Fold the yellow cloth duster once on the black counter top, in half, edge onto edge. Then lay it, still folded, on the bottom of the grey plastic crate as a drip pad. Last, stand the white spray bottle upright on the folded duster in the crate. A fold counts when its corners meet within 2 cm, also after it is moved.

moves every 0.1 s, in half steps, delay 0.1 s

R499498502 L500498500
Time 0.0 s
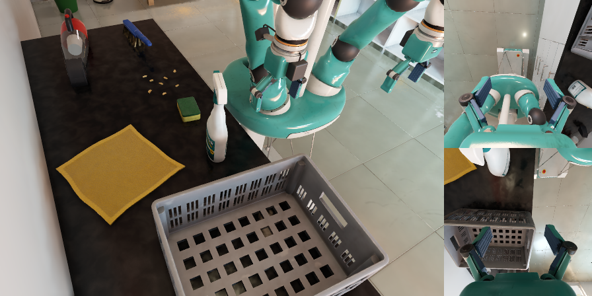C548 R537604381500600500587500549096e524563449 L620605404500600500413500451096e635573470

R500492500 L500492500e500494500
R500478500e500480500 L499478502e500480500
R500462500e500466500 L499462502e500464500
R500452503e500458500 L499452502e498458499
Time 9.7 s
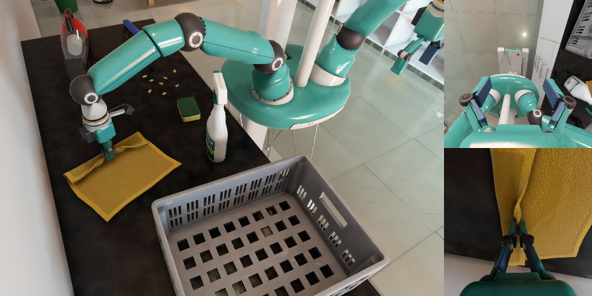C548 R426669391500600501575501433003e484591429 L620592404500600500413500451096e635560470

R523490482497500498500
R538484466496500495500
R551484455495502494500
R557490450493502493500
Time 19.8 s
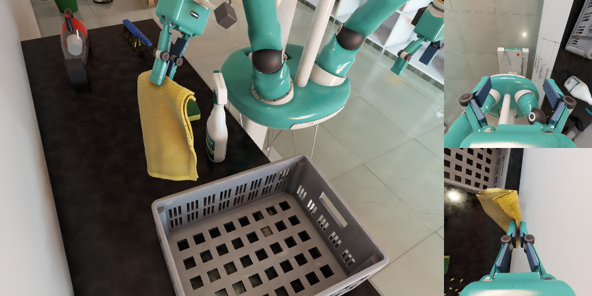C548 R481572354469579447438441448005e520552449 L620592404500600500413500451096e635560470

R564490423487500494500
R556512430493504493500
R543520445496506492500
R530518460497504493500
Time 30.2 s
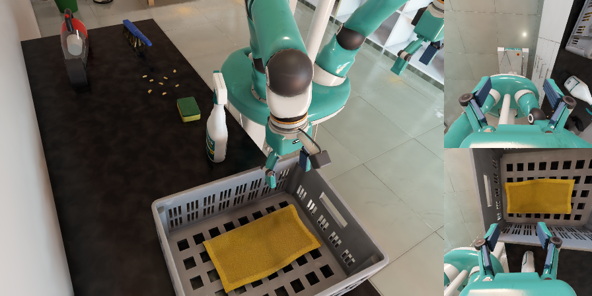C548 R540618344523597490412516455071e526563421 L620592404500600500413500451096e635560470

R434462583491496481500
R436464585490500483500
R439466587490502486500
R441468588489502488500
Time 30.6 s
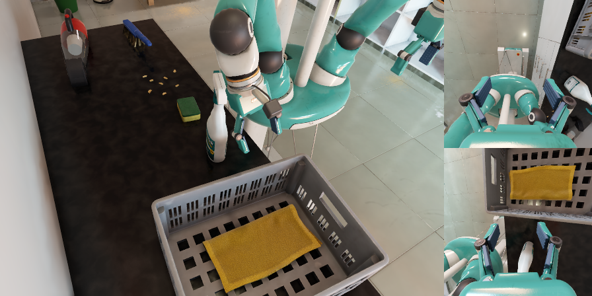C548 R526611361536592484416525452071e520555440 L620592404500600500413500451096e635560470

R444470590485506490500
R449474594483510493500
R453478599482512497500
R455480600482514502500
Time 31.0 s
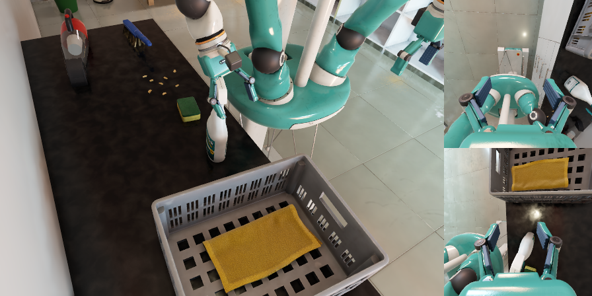C548 R514605380543586472416527453071e523549459 L620592404500600500413500451096e635560470

R461486602481516506500
R469494603480520511500
R479500600484522516500
R485504595488524521500
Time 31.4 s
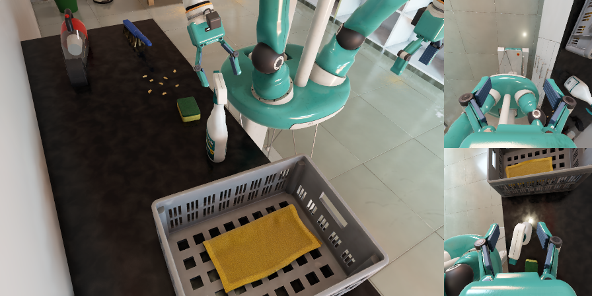C548 R505602401536581454410517460071e542545471 L620592404500600500413500451096e635560470

R491508579493522520500
R495508560497516515500
R495504535499508509500
R497502515
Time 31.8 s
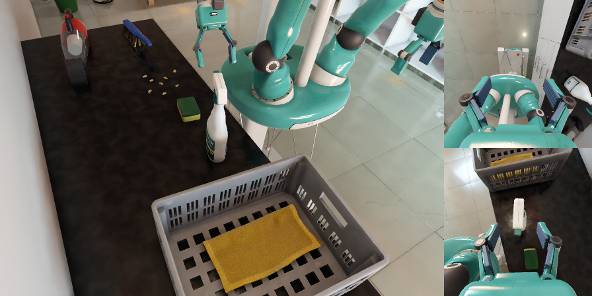C548 R503603418517580443403502474071e564547464 L620592404500600500413500451096e635560470

hold
hold
hold
hold
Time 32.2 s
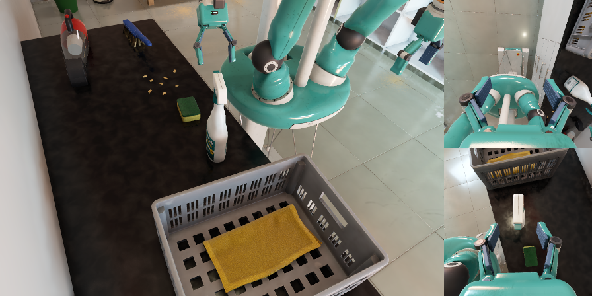C548 R503604420515581443403500475071e565547461 L620592404500600500413500451096e635560470

hold
R497500500
hold
R500498500
hold
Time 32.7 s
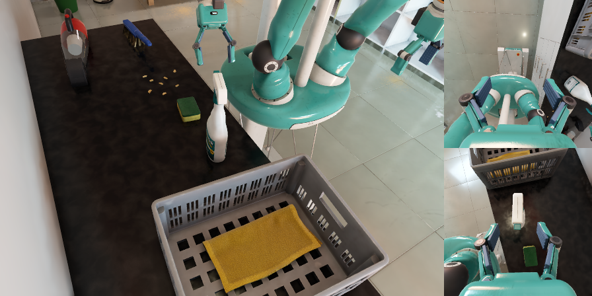C548 R503604420515581443403500475071e565547462 L620592404500600500413500451096e635560470

hold
R502512490500504500496
R506528477500508500492
R508538471500510500500
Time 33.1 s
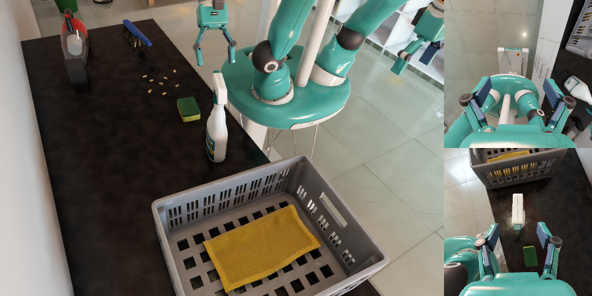C548 R503605419514581443403500476071e565547463 L620592404500600500413500451096e635560470

R509540470500510500491
R508538471
R506534475499502502497
R504532476
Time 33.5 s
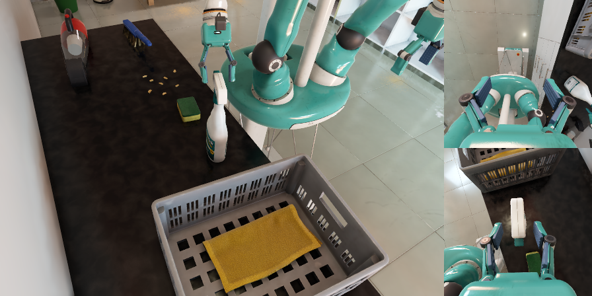C548 R505614412511581442402501482059e561546474 L620592404500600500413500451096e635560470

R504530476
R503528478
R503524482
R502514490
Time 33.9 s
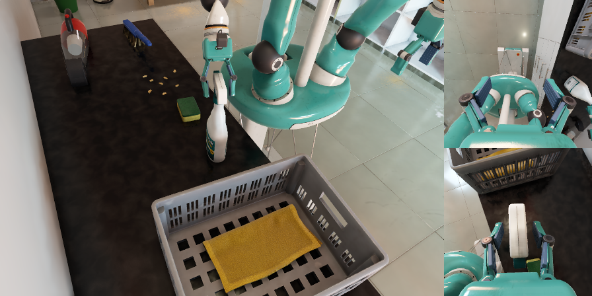C548 R506620408510581442402500482056e555545478 L620592404500600500413500451096e635560470

R501504498500500500497
R499498502
R500496500500500500460
R500496500500500500460
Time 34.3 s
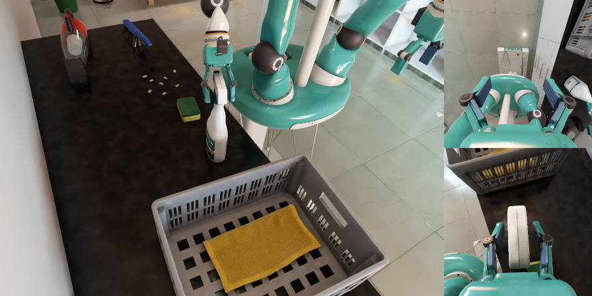C548 R506623406511581442402500482053e553545478 L620592404500600500413500451096e635560470

R499498502500500500460
R499498502500500500463
hold
hold
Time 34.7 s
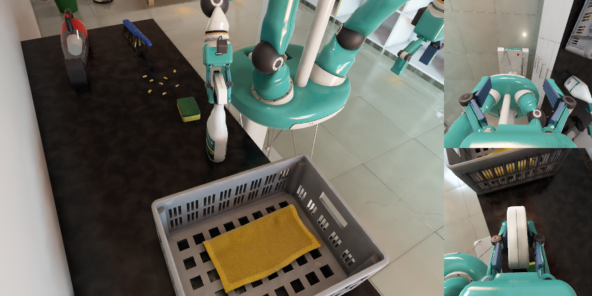C548 R506623406511581442402500482032e553545478 L620592404500600500413500451096e635560470

hold
hold
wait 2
R500478497500498500500
R500458493500494500500
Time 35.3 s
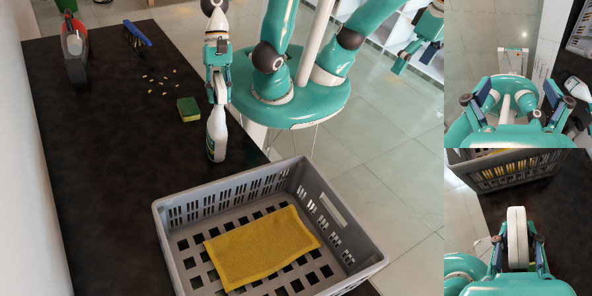C548 R506623406511581442402500482032e552545478 L620592404500600500413500451096e635560470

R501440488497492500500
R503432485497490500500
R506424475497484500500
R508418461497480500500
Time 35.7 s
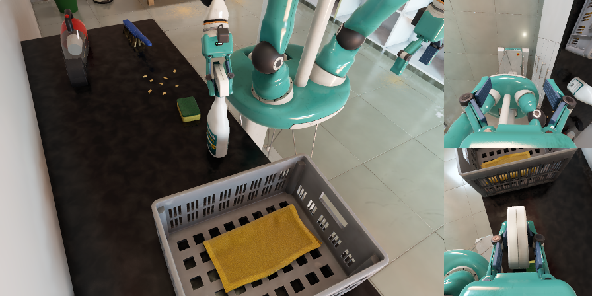C548 R506615404514581443403501478032e552545480 L620592404500600500413500451096e635560470

R511412449497476500500
R517410441497474500500
R521410434496474499500
R524412427496474499500
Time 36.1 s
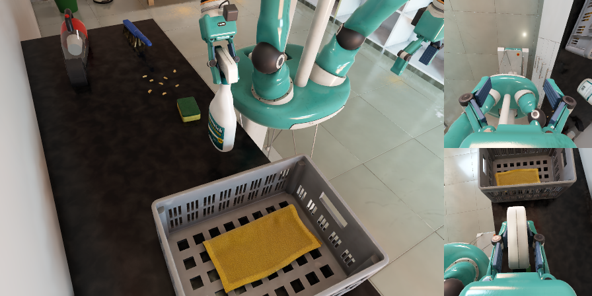C548 R508598395522582447407501462032e540545480 L620592404500600500413500451096e635560470

R529418420496476499500
R532428415496480499500
R539440410496482499500
R544452406496484499500
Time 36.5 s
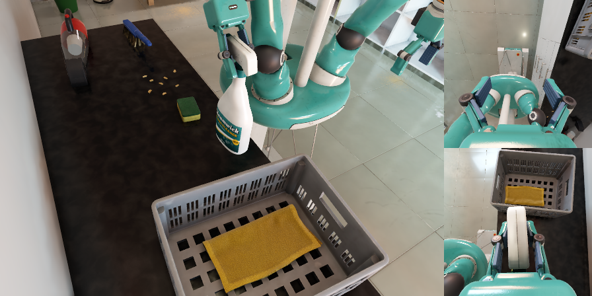C548 R515581377533582453417501445032e526547468 L620592404500600500413500451096e635560470

R546470403496488499500
R545486400496490499500
R544504402497492498500
R541520407497494498500
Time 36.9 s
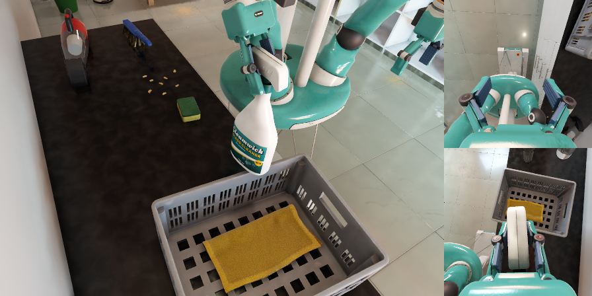C548 R526575356537582456423500436032e521552447 L620592404500600500413500451096e635560470

R534538414
R527552423498496499500
R519564438498494499500
R510572451498494499500
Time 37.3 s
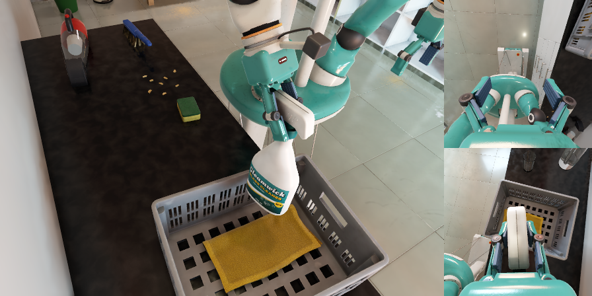C548 R534585336539581457426500433032e523559429 L620592404500600500413500451096e635560470

R502574465500494500500
R500572476500494500500
R498560486499494502500
R497544493500496500500
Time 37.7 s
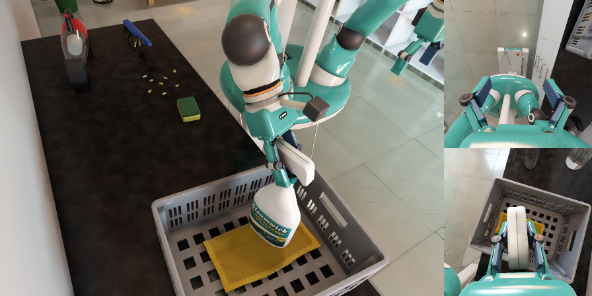C548 R536600327541581458429500430032e522564422 L620592404500600500413500451096e635560470

R496520499
hold
hold
hold
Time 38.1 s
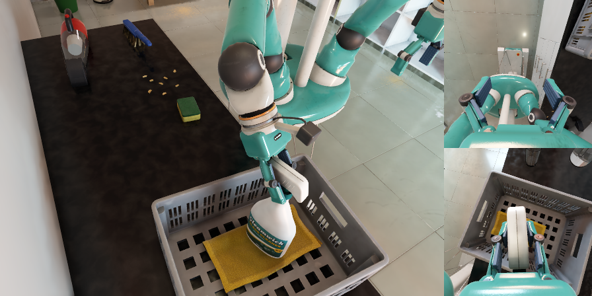C548 R536609325542581459430500428032e522565420 L620592404500600500413500451096e635560470

hold
hold
R499490504
R501488506
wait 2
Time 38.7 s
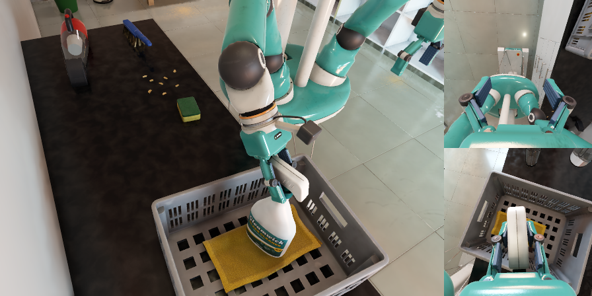C548 R536609325542581459430500428032e522565421 L620592404500600500413500451096e635560470

hold
R499506502498498499500
R499520502498496499500
R499526502500496500500
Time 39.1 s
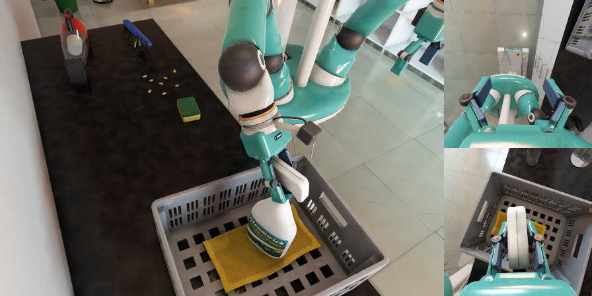C548 R536610325543581459431500428032e522565421 L620592404500600500413500451096e635560470

R499524502500496500500
R499524502500494500500
R500520503
R500508503500498500500
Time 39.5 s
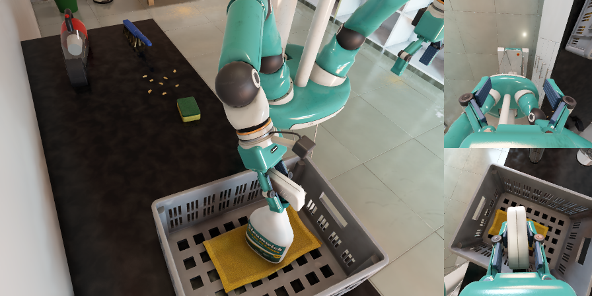C548 R536618325544581461434500425032e521567419 L620592404500600500413500451096e635560470

R499498504
hold
hold
R499494502
hold
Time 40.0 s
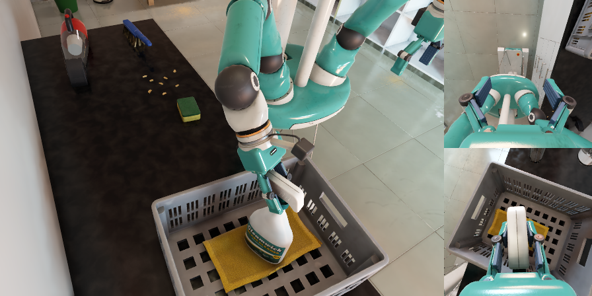C548 R536618325544581461434500425032e521567419 L620592404500600500413500451096e635560470

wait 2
R499498502500500500511
hold
R499500502
hold
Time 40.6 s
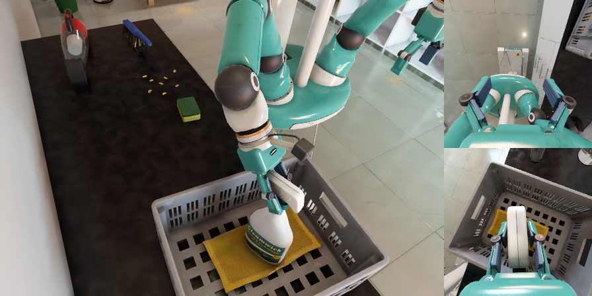C548 R536618325544581461434500425038e521567419 L620592404500600500413500451096e635560470

R500500503500500500517
R498496503
R497490505
R488476511
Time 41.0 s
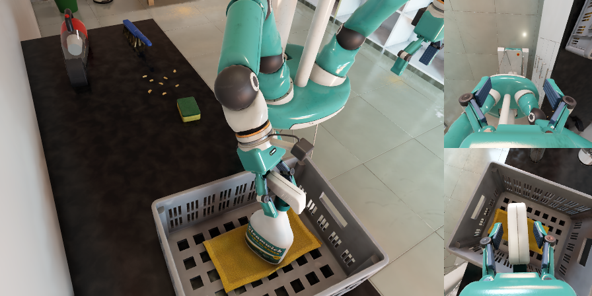C548 R536618325544581461434500425060e520567419 L620592404500600500413500451096e635560470

R479460520
R472446527
R469442530
R472442534500500500503
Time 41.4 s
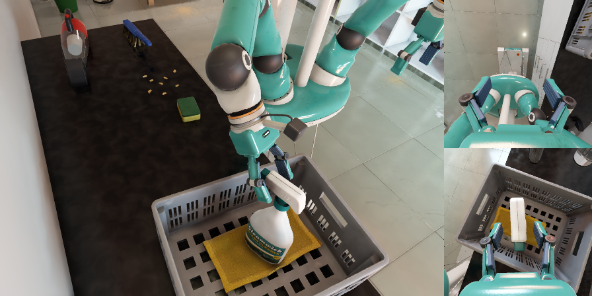C548 R531610329544581461434500425060e520565422 L620592404500600500413500451096e635560470

R475444539500500500503
R481446552500500500503
R484446565
R491456562
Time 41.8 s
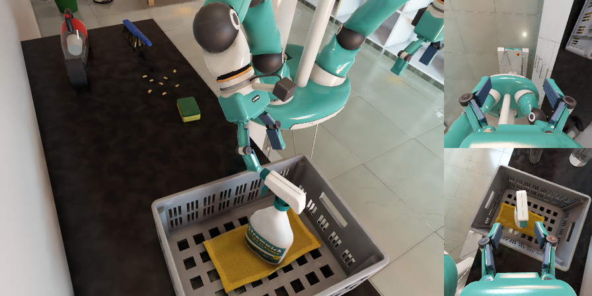C548 R527600337544580460434500425063e519560430 L620592404500600500413500451096e635560470

R494468547
R497482525
hold
hold
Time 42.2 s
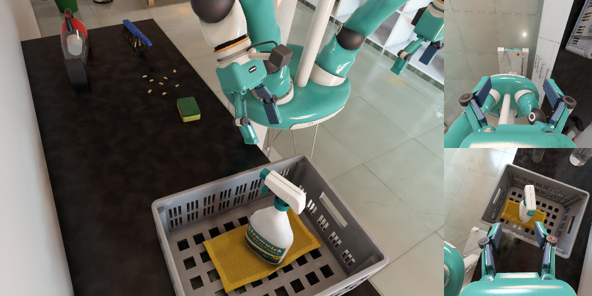C548 R525593347544580460434500425063e519556439 L620592404500600500413500451096e635560470

hold
hold
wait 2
R498500499
hold
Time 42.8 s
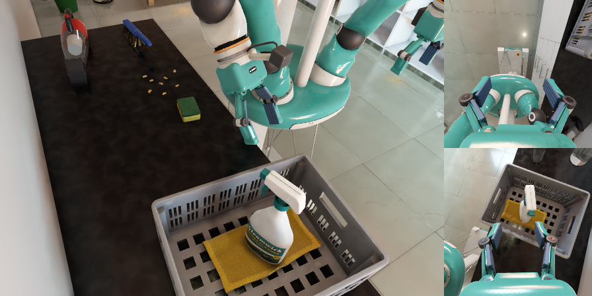C548 R525593347544581461434500425063e519556439 L620592404500600500413500451096e635560470

hold
hold
hold
hold
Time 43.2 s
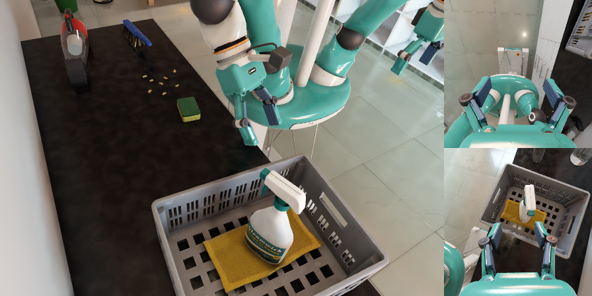C548 R525593347544581461434500425063e519556438 L620592404500600500413500451096e635560470

hold
hold
hold
hold
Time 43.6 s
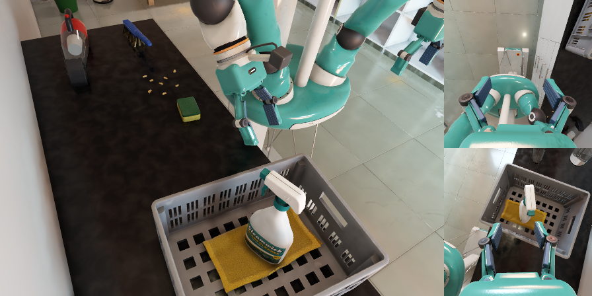C548 R525593347544581461434500425063e519556438 L620592404500600500413500451096e635560470

done
